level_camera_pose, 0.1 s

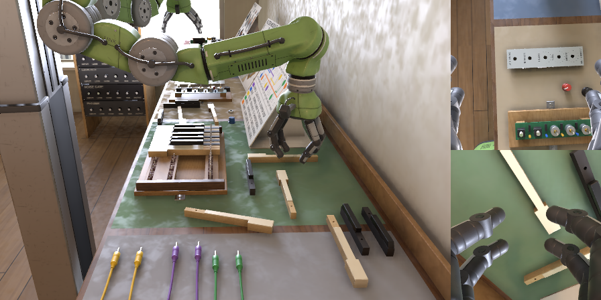R 158 387 828, -1 100 1, -87 -2 50, 38, tips 18 -27 146, 18 27 146, -18 27 147, -18 -27 146. L -177 224 1683, 2 85 53, 100 0 -4, 126, tips 18 74 147, 18 -74 147, -18 -74 147, -18 74 147. Base. Camera 486, 0 42 91, 100 0 0
R540597457499600501413498550038t500500500i500500500m500500500r500500500 L456556671502585553600500496126t500500500i500500500m500500500r500500500 B500500500

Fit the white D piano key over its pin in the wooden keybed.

R546597445500600500408500540038
